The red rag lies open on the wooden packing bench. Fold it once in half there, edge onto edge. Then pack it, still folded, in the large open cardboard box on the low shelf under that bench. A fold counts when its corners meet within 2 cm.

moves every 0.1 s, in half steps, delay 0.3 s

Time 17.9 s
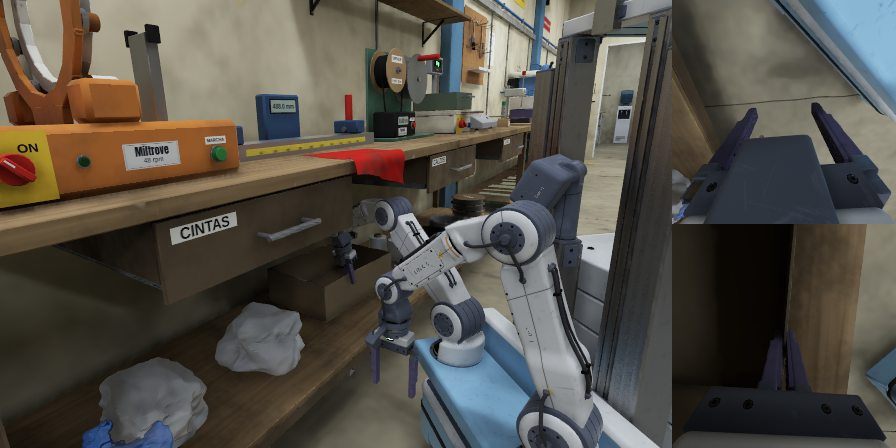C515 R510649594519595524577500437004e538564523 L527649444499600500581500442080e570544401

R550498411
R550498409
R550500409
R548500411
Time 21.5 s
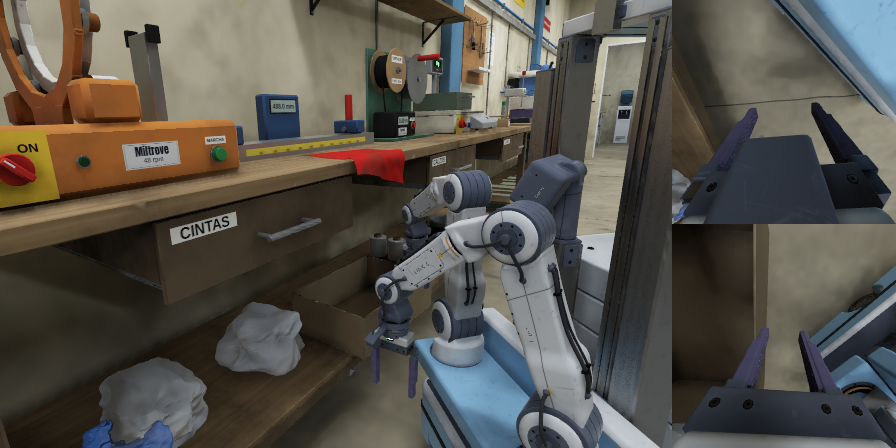C515 R564632547509599511577500436044e573540474 L527649444499600500581500442080e570544401

R559512478
R523506490498500498500
hold
hold
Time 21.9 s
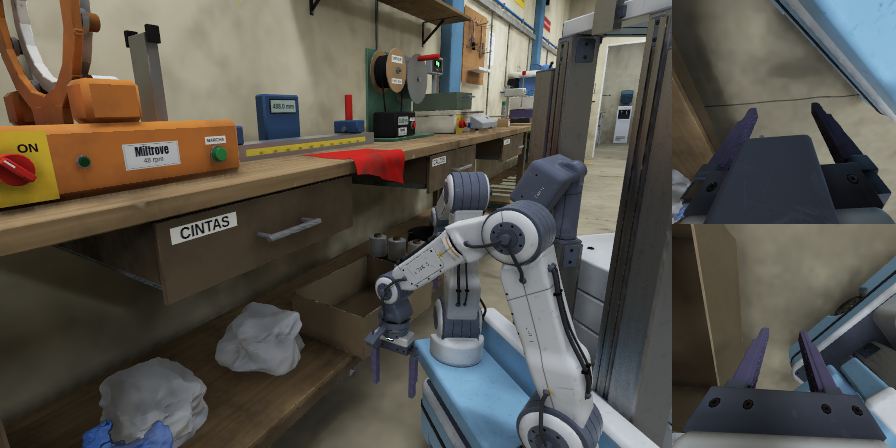C515 R582635542506599509576501435044e571541470 L527649444499600500581500442080e570544401

hold
R500496500 L500496500
R500488500e500490500 L500490500e500490500
R500478500e500478500 L500480500e500480500
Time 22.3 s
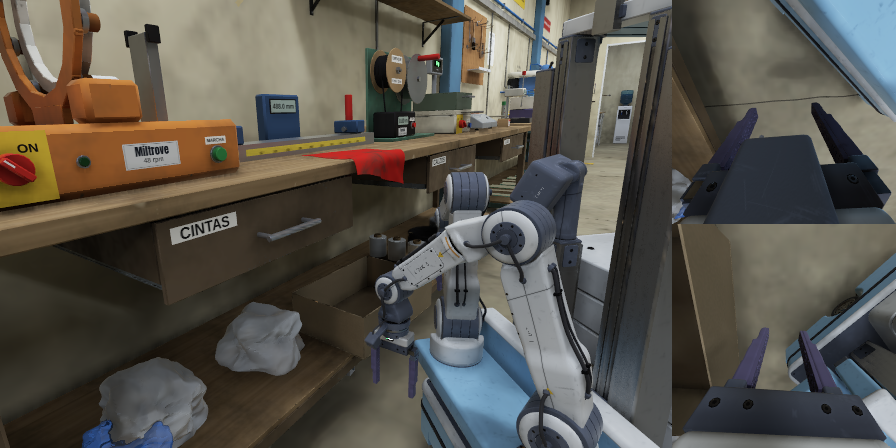C515 R584636541507599508576500435044e571541470 L527649444499600500581500442080e570544401

R500470500e500466502 L500470500e498468500
R500462500e500458502 L500462500e498460500
R500454500e500452500 L500452500e500452500
R500444500e500448498 L500444500e502448498
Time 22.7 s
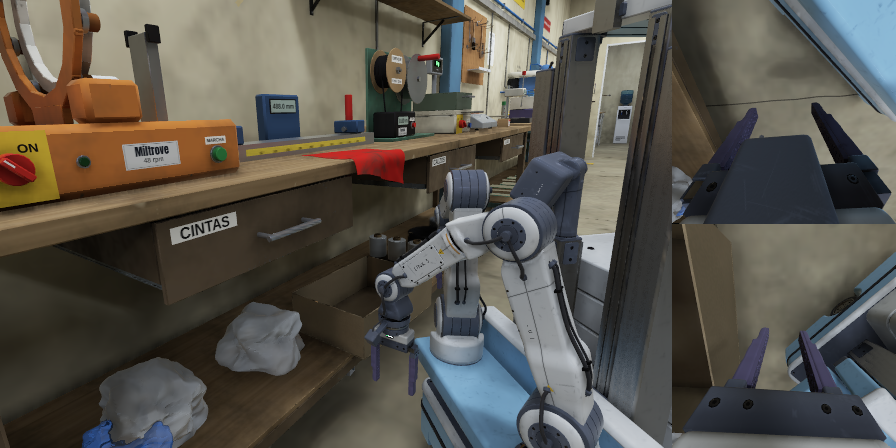C515 R584633541507599508576500435044e571539470 L527647444499600500581500442080e570542401

R500436500e499448494 L500434500e505446494
R500436500e499448494 L500436500e505446494
R500442500e500448498 L500442500e502448498
R500448500e500448500 L500448500e500448500
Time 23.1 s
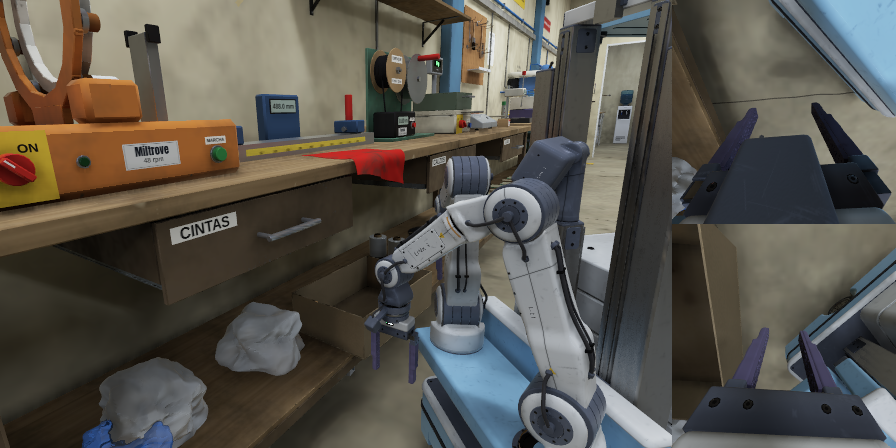C515 R584625541507599508576500435044e571532470 L527638444499600500581500442080e570535401

R500450500e500448502 L500448500e498448500
R500448500e500448500 L500448500e500448500
R500450500e500448500 L500450500e498448500
R500448500e500448500 L500448500e500448500
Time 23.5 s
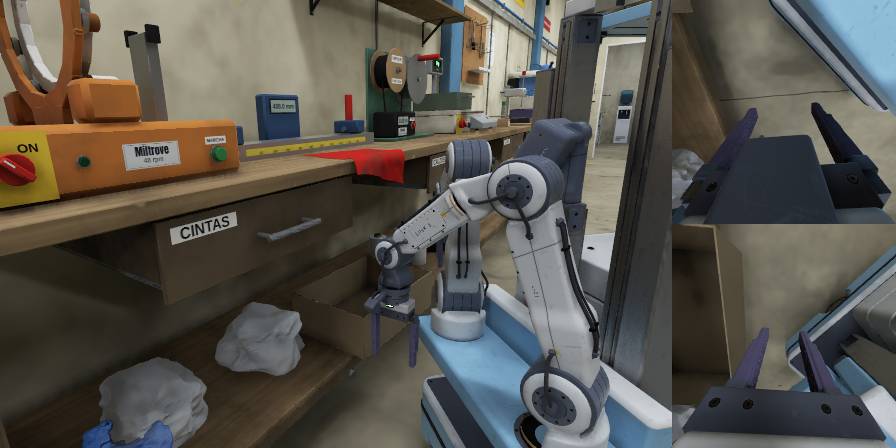C515 R584615541507599508576500435044e571523469 L527628444499600500581500442080e571525401

R502450500e500448500 L500450500e498448500
R502446500e500448500 L500446500e500448500
R500448500e500448500 L500448500e500448500
R500448500e500448500 L500448500e500448500
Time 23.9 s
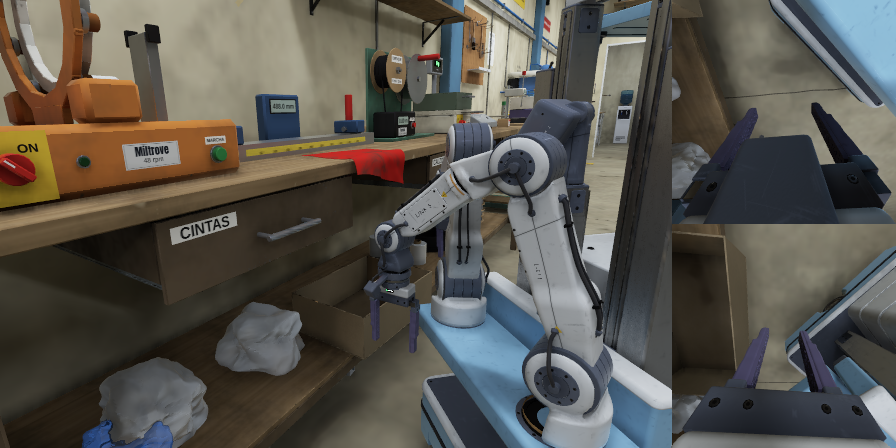C515 R584606541507599508576500435044e571514469 L527619444499600500581500442080e571516401

R500450500e500448500 L500450500e498448500
R500448500e500448500 L500448500e500448500
R500448500e500448500 L500448500e500448500
R500448500e500448500 L500450500e500448500
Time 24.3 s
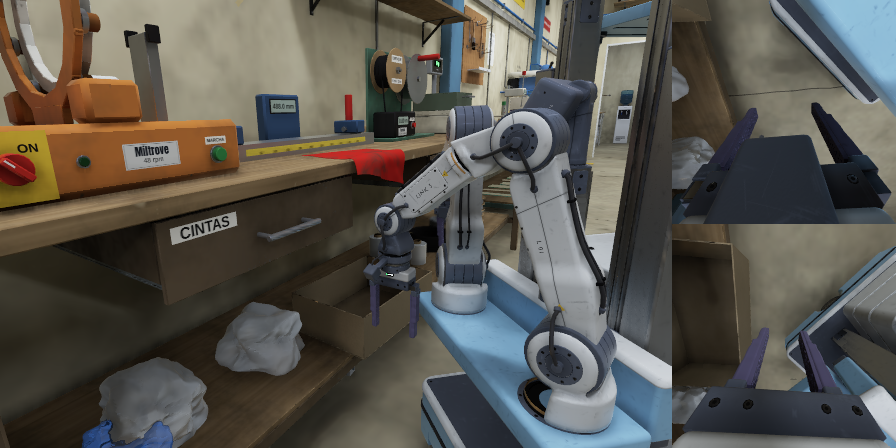C515 R584597541507599508576500435044e571505470 L527610444499600500581500442080e571508401

R500448500e500448500 L500448500e500448500
R500450500e500448500 L500450500e498448500
R500448500e500448500 L500446500e500448500
R500446500e500448500 L500446500e500448500
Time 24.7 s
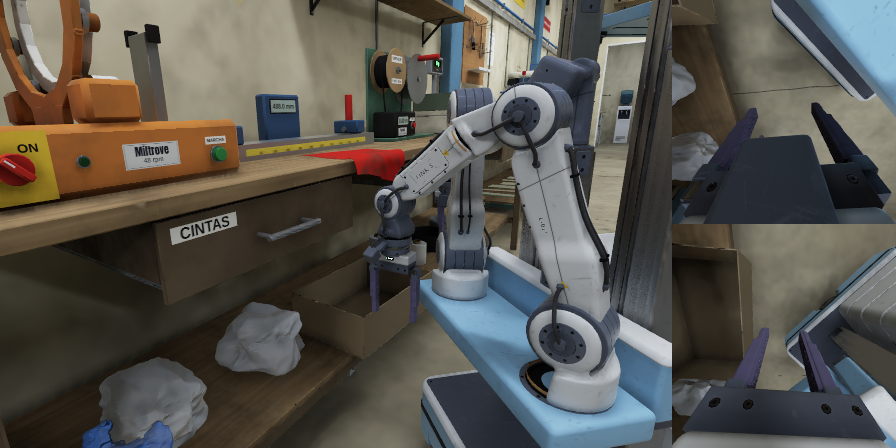C515 R584588541507599508576500435044e571496470 L527601444499600500581500442080e571499401

R500446500e500448498 L500446500e500448500
R500450500e500448500 L500450500e498448500
R500450500e500448500 L500448500e500448500
R500450500e500448500 L500450500e498448500
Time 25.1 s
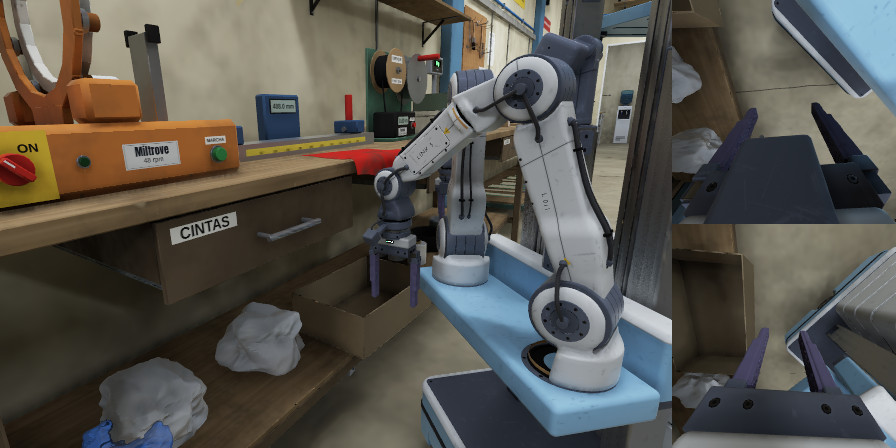C515 R584579541507599508576500435044e571487470 L527592444499600500581500442080e571490401

R500448500e500448500 L500450500e500448500
R500448500e500448500 L500448500e500448500
R500448500e500448500 L502448500e500448500
R500448500e500448500 L500446500e500448500
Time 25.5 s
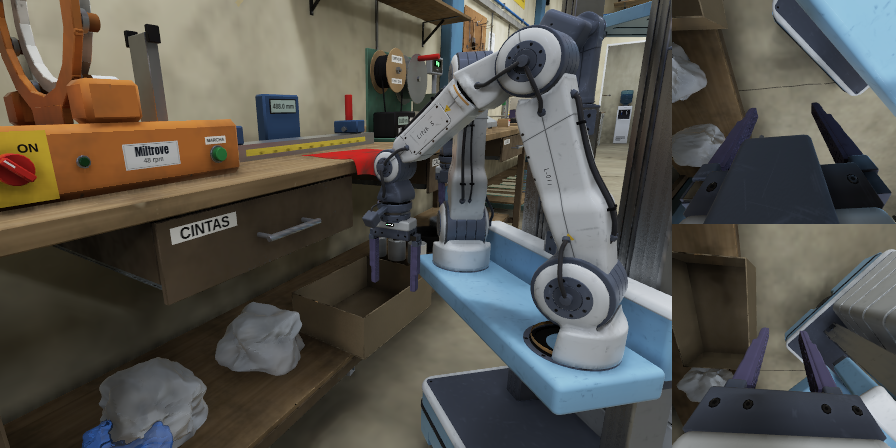C515 R584570541507599508576500435044e571478470 L527583444499600500581500442080e571481401

R500450500e500448500 L500450500e498448500
R500454500e500448502 L500454500e496450502
R500462500e501450506 L500464500e493452505
R500472500e500462504 L500472500e496464504
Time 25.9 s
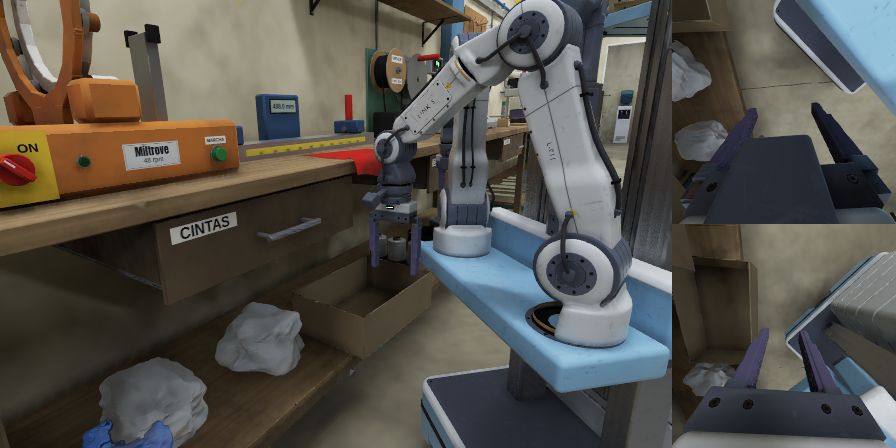C515 R584561541507599508576500435044e571469470 L527574444499600500581500442080e571472401

R500482500e500476502 L500482500e498478502
hold
hold
hold
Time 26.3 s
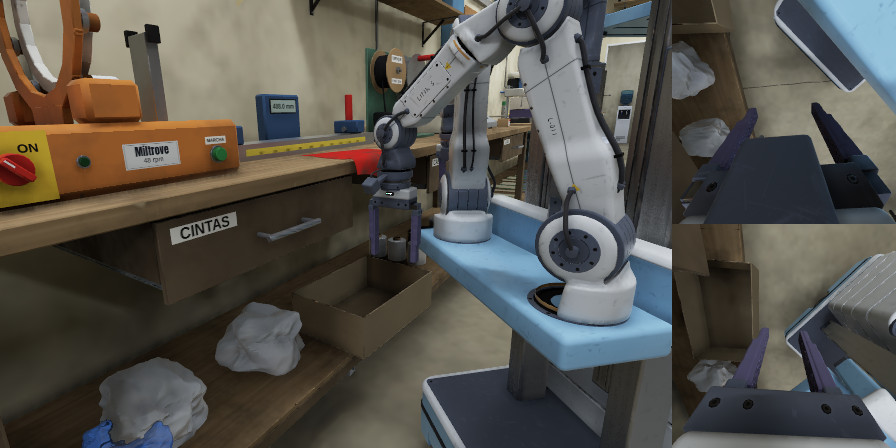C515 R584555541507599508576500435044e571461470 L527568444499600500581500442080e570464401

hold
R500496500 L500496500
R500490500e500490500 L500490500e500490500
R500480500e500480500 L500480500e500480500
R500470500e500468500 L500470500e498470500
R500462500e500460500 L500462500e498460500
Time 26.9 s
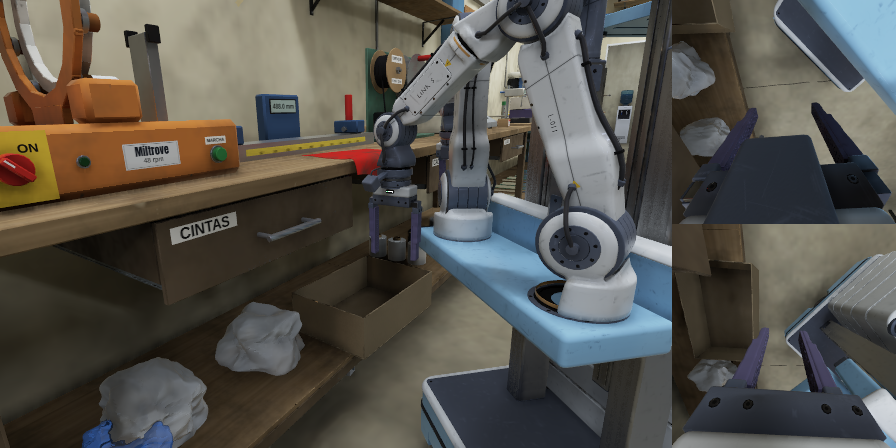C515 R584554541507599508576500435044e571459470 L527567444499600500581500442080e570462401

R500454500e500454500 L500454500e500454500
R500444500e500450498 L500444500e502448498
R500436500e499448494 L500436500e505446494
R500436500e499448494 L500436500e505446494
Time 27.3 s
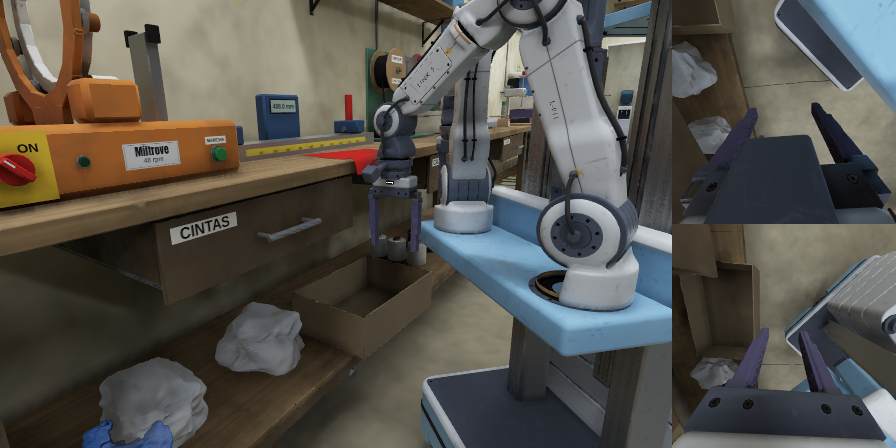C515 R584549541507599508576500435044e571455470 L527562444499600500581500442080e570458401

R500442500e500448498 L500442500e502448498
R500448500e500448500 L500448500e500448500
R500448500e500448500 L500448500e500448500
R500448500e500448500 L500448500e500448500
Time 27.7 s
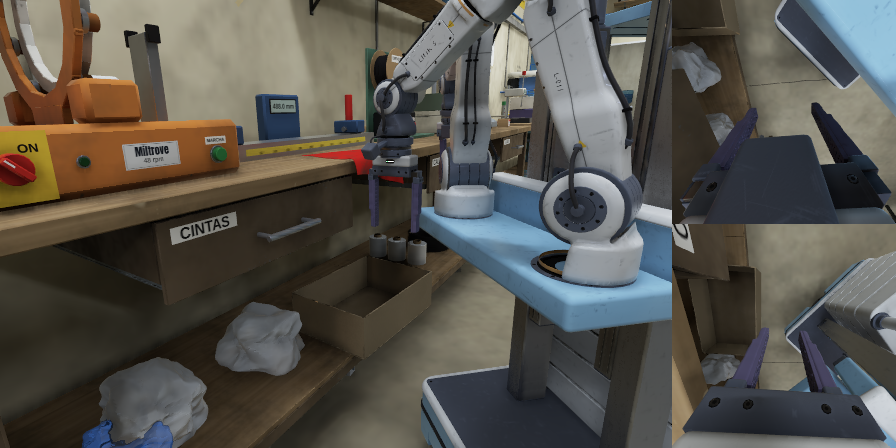C515 R584538541507599508576500435044e571446470 L527552444499600500581500442080e571449401

R500450500e500448500 L500450500e500448500
R500448500e500448500 L500448500e500448500
R500450500e500448500 L500448500e500448500
R500450500e500448500 L500450500e500448500
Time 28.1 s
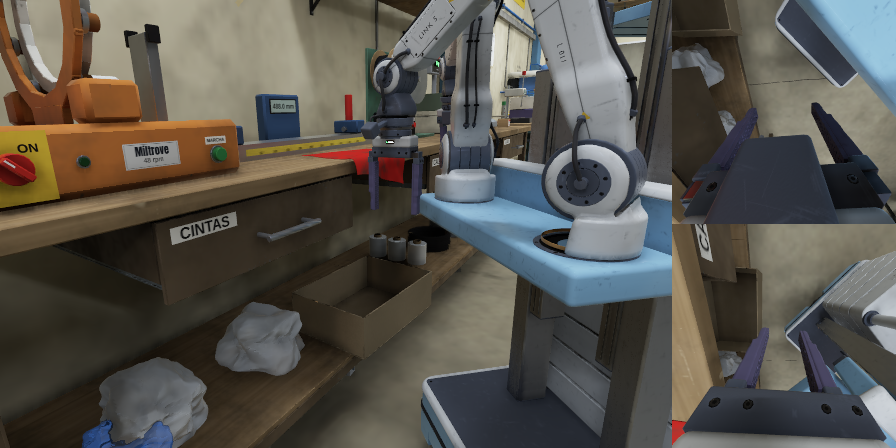C515 R584529541507599508576500435044e571437469 L527543444499600500581500442080e571440401

R502448500e500448500 L500448500e500448500
R500448500e500448500 L500448500e500448500
R500448500e500448500 L502448500e500448500
R500446500e500448498 L500446500e500448498
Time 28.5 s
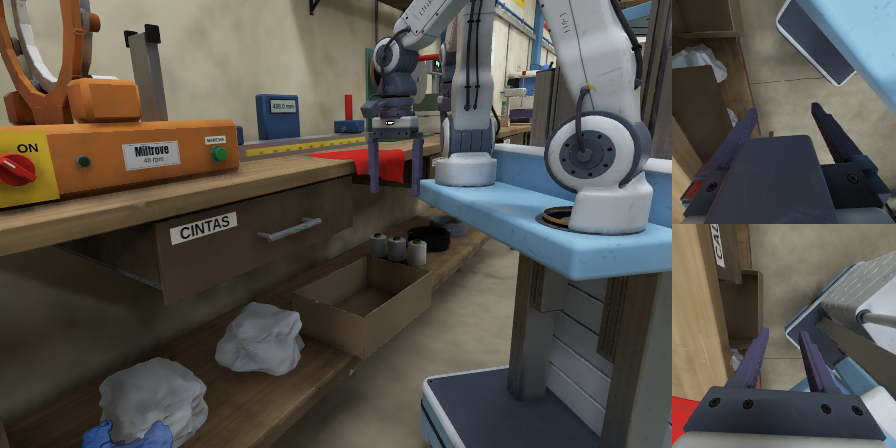C515 R584521541507599508576500435044e571429470 L526534444499600500581500442080e571431401

R500446500e500448498 L500448500e500448500
R500448500e500448500 L500448500e498448500
R500448500e500448500 L500448500e500448500
R500450500e500448500 L500448500e500448500
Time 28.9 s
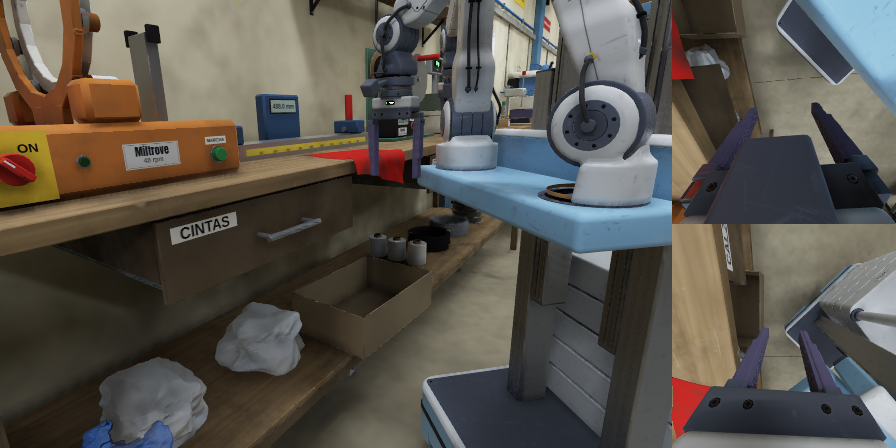C515 R584512541507599508576500435044e571420470 L527525444499600500581500442080e571422401

R500448500e500448500 L500448500e500448500
R500446500e500448498 L500446500e500448500
R500450500e500448500 L500450500e498448500
R500450500e500448500 L500450500e498448500
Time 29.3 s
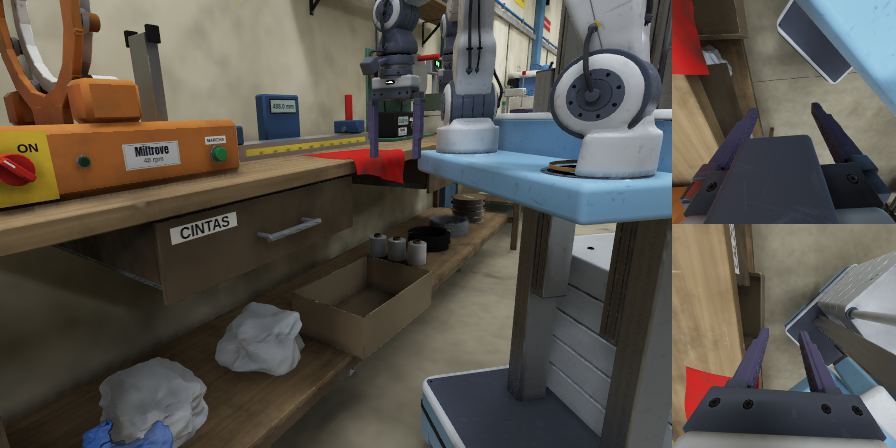C515 R584503541507599508576500435044e571411470 L527516444499600500581500442080e571413401

R500448500e500448500 L500450500e500448500
R500446500e500448498 L500446500e500448500
R500446500e500448498 L500446500e500448500
R500450500e500448500 L500448500e500448500
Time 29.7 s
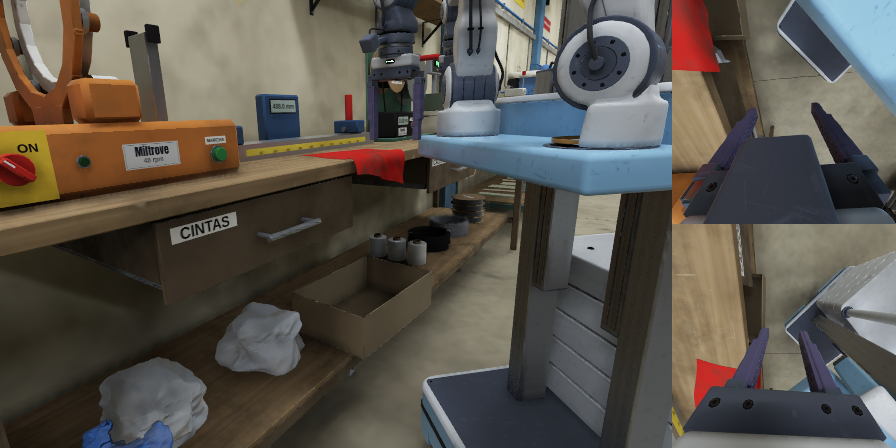C515 R584494541507599508576500435044e571402470 L527507444499600500581500442080e571404401

R502450500e500448500 L500450500e500448500
R502450500e500448500 L500450500e498448500
R500452500e500448502 L500452500e498448502
R500458500e500448504 L500458500e496450504
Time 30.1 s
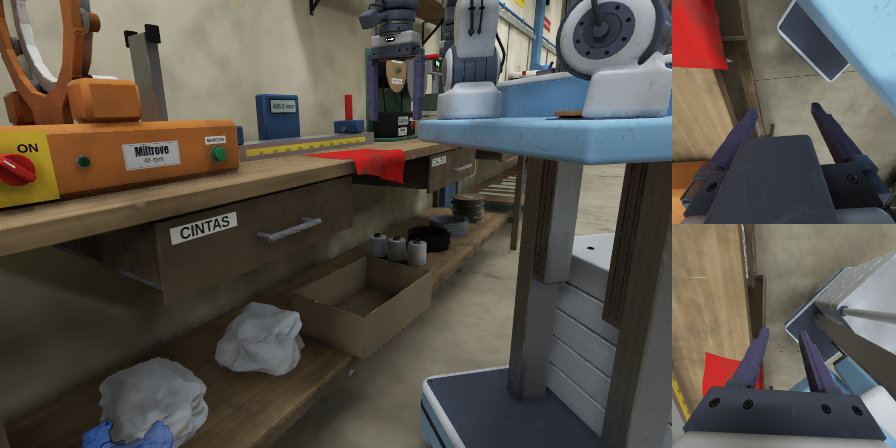C515 R584485541507599508576500435044e571393469 L527498444499600500581500442080e571395401

R500466500e502454504 L502466500e496456504
R500474500e500466502 L502476500e496468504
R500484500 L500486500
hold
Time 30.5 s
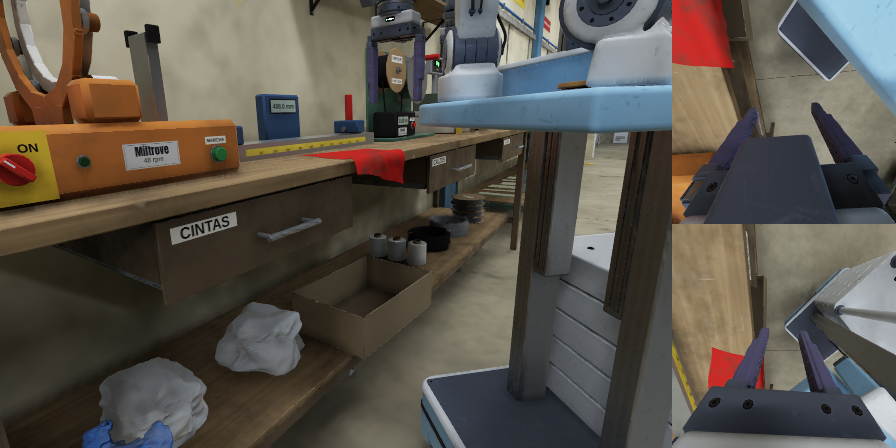C515 R584477541507599508576500435044e571384470 L526490444499600500581500442080e571387401

L500496498
hold
hold
hold
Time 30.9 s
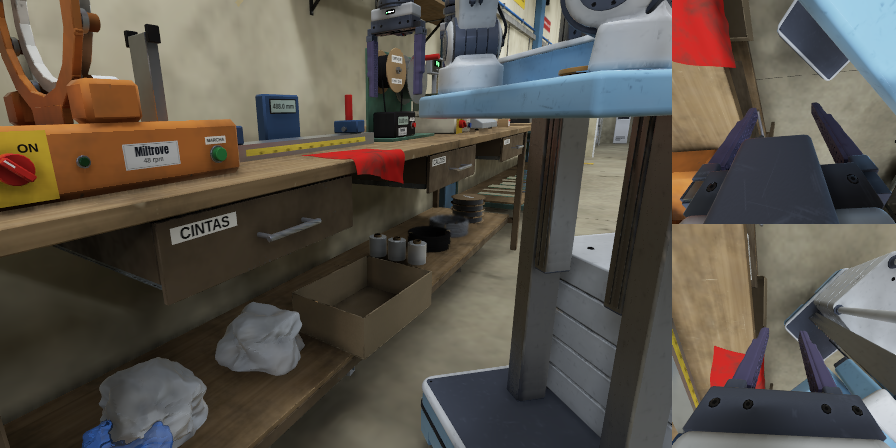C515 R584475541507599508576500435044e571380470 L527488444499600500581500442080e570383402

R494502501500500500512 L497502506500500498476
R463520508 L483510532
R428542517 L463522564500502500500
R401558522 L450528589
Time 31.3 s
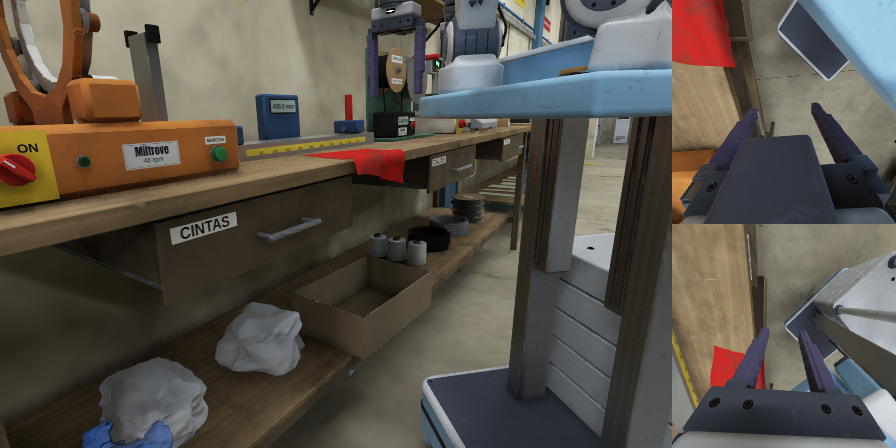C515 R584475541507599508576500435044e571380470 L527488444499600500581500442075e570383401

R391562523 L446532597502504500500
R388562512500500502500 L446532597
R388562498498500504500 L448534597
R390560478495498506500 L448534597500502500500
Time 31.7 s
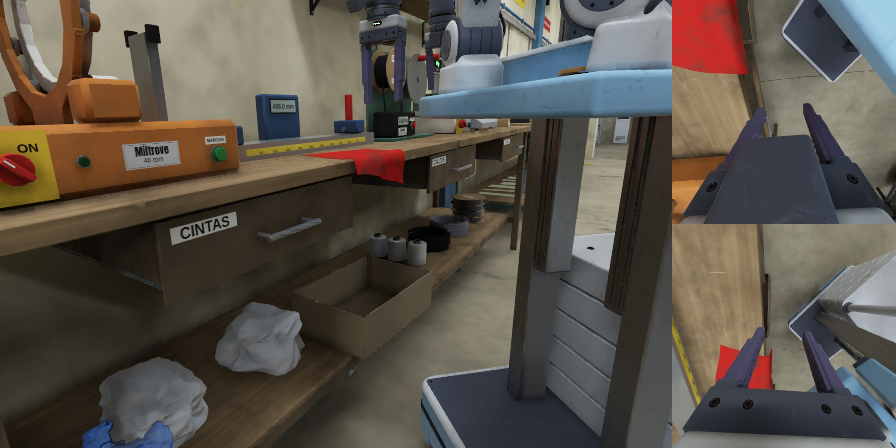C515 R572482544507599508576499435056e572379476 L521491454500600499581500441056e564386409

R392558460493498507500 L448532597
R393556446493498507500 L446532597500504500500
R394554441493498509500 L446532597
R394554439493496509500 L446534597502504500500
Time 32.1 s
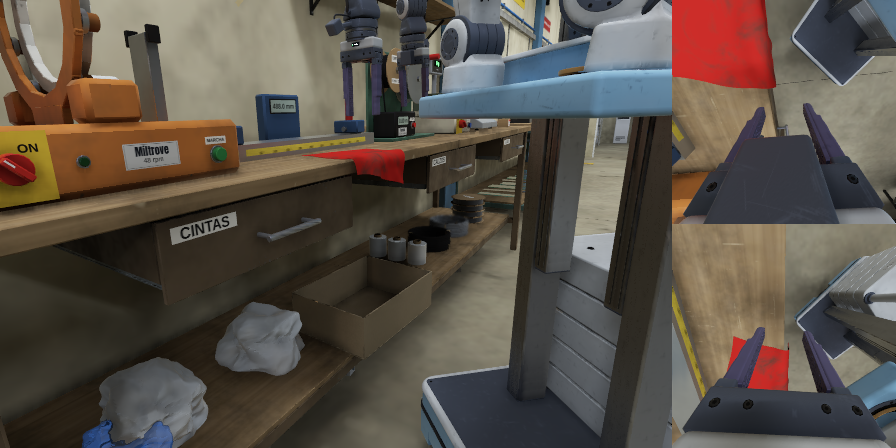C515 R553492544506600506577499436056e569380487 L512497471501600500580499440056e555395422

R402550441491496509500 L450532591
R430536458 L465522565
R464518478
L495502510
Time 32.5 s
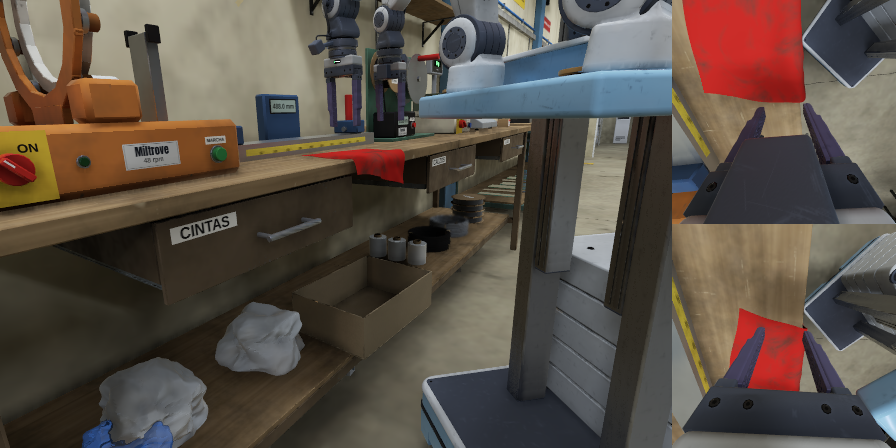C515 R535502534502600502578500437056e562382493 L503503488501600499579499438056e546409434

L498500502
hold
hold
R500518500 L500518500
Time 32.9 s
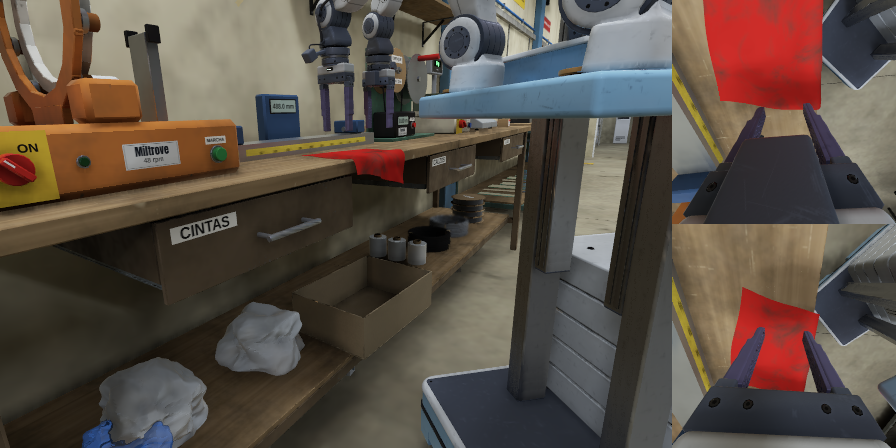C515 R528505530500600500578500438056e556383496 L500505494501600500578499438056e543418440

R500538500 L500538500
R500552498 L500554500
R500552498 L500552500
R500548500 L500548500
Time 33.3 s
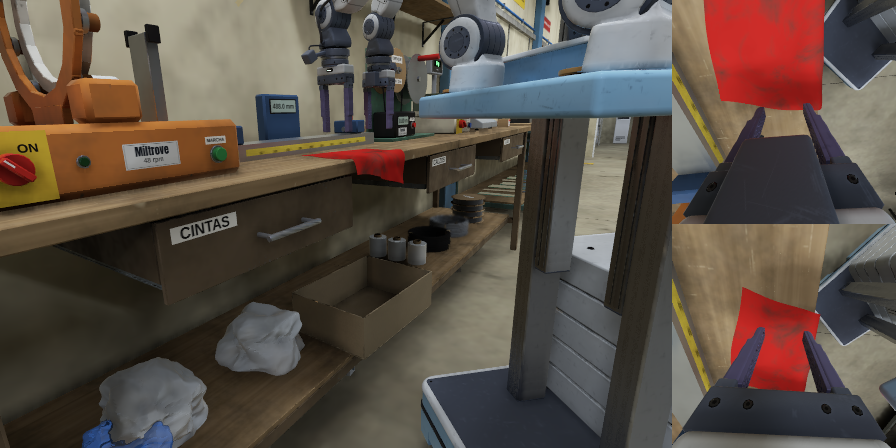C515 R528506530500600500578500438056e556383496 L499506494500600500578500438056e543418440

R500542500 L500540500
R500532500 L500534500
R500524500 L502524500
R500518500 L500518500
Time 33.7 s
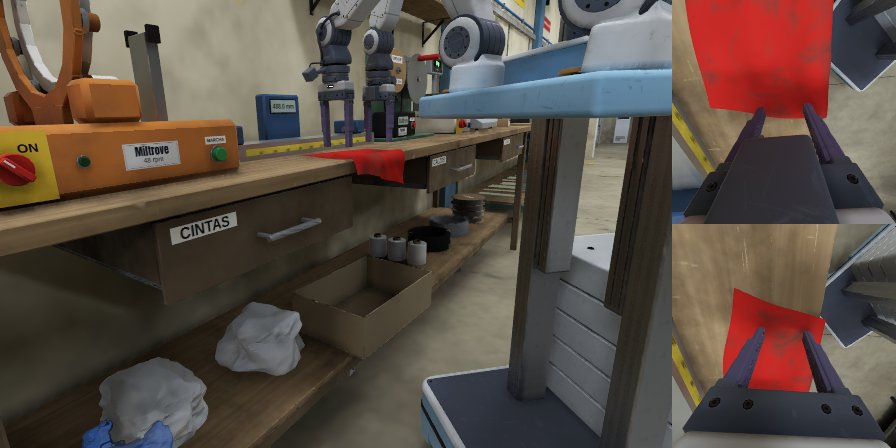C515 R528515530500600500578500438056e551386503 L499515494501600500578500438056e541422442

R500516500 L500514500
L500510500
hold
hold
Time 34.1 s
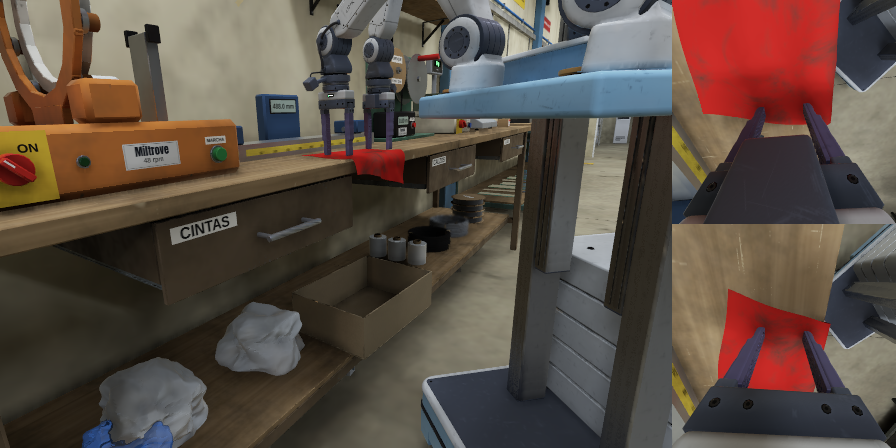C515 R528520530500600500578500438056e548389506 L499520494501600500578500438056e541424442

hold
hold
hold
hold
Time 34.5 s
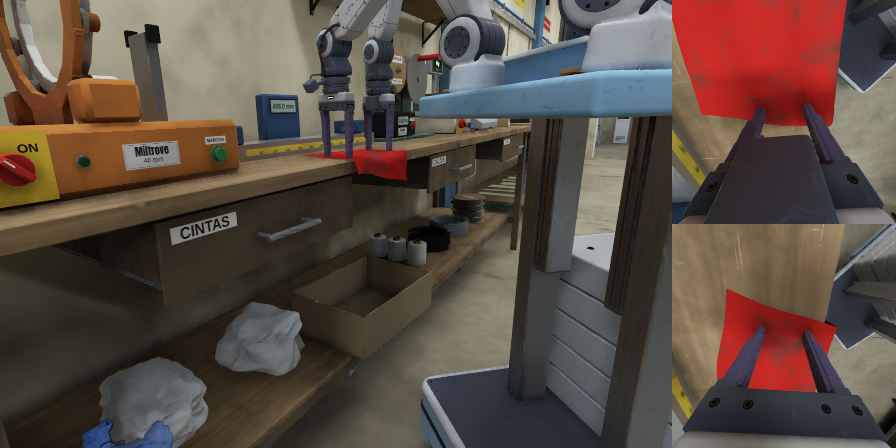C515 R528520530500600500578500438056e547389507 L499520494500600500578500438056e541425443

R500502500 L500504500
R500504500
hold
hold
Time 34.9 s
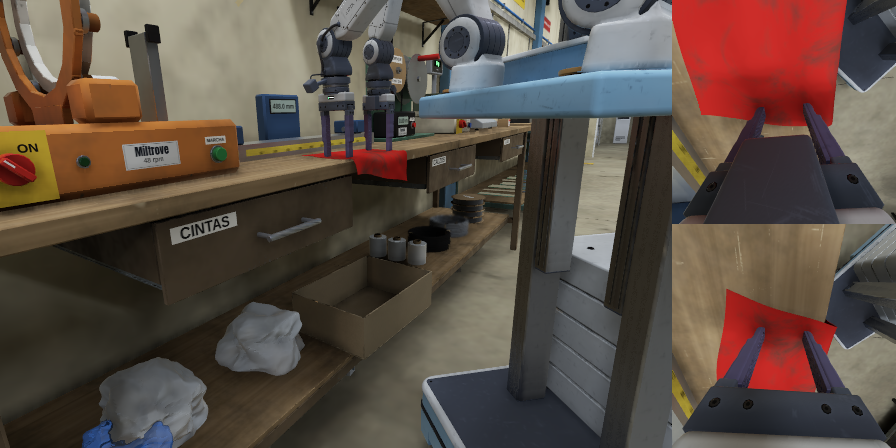C515 R528520530500600500578500438056e547390507 L499520494500600500578500438056e541425443

hold
hold
hold
hold
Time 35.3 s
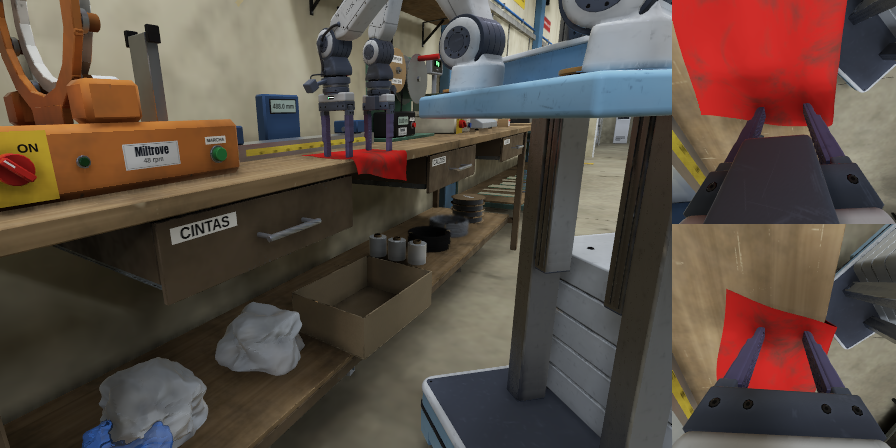C515 R528521530500600500578500438056e547390507 L499521494500600500578500438056e541425443

R484504502500494500500 L494506497500494500500
R469504507500488500500 L486506495500488500500
R455504509500482500500 L479506492500482500500
R453504511500480500500 L477506492500480500500
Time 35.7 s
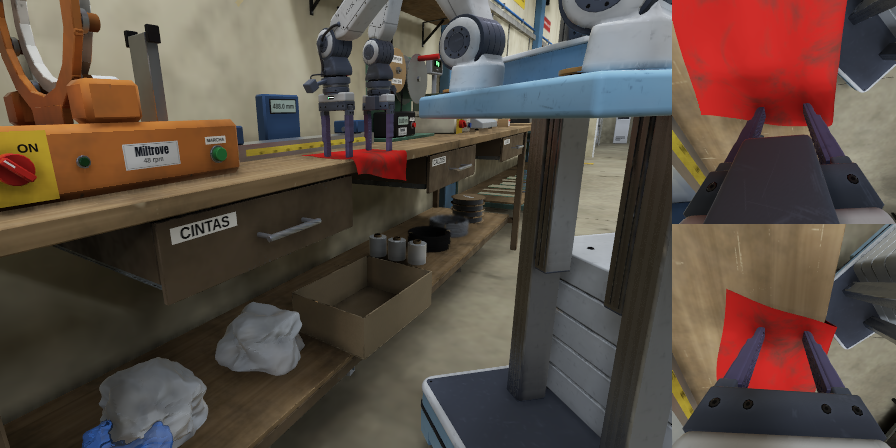C515 R528521530500600500578500438056e547390507 L499521494500600500579500438056e541425443

R451504511500480502500 L477506492500480500500
R451504511500480502500 L477506492500480500500
R449504509500480502500 L477506492498482500500
R451504509500482500500 L479506492498482500500
